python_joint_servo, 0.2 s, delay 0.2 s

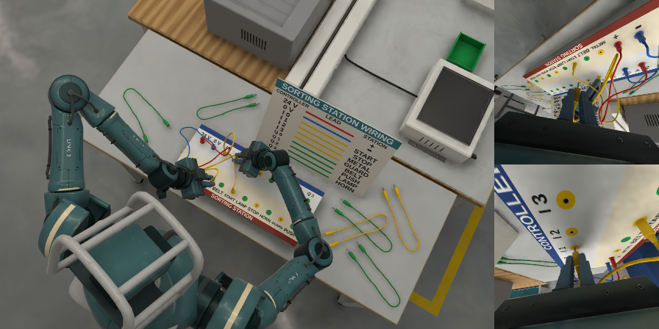R joints 55 22 -72 76 89 -58 -55, 488 22 81, -5 63 -77, -100 -8 -1, 11. L joints 114 30 -128 138 46 -45 81, 350 38 209, 38 -39 -84, 72 69 0, 11. Torso joints 470. Base. Camera 109 -214 1511, 25 13 -96, 49 -87 1
right.servo_j([0.953, 0.386, -1.261, 1.324, 1.556, -1.017, -0.963])
right.gripper.move(0.011)
left.servo_j([1.982, 0.528, -2.239, 2.411, 0.795, -0.792, 1.417])
left.gripper.move(0.011)
torso.move(0.470)
base.move(0.000, 0.000, 0.000)

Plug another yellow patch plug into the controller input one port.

right.servo_j([0.946, 0.384, -1.263, 1.318, 1.551, -1.012, -0.968])
right.gripper.move(0.000)
left.servo_j([1.982, 0.528, -2.239, 2.411, 0.796, -0.792, 1.417])
left.gripper.move(0.000)
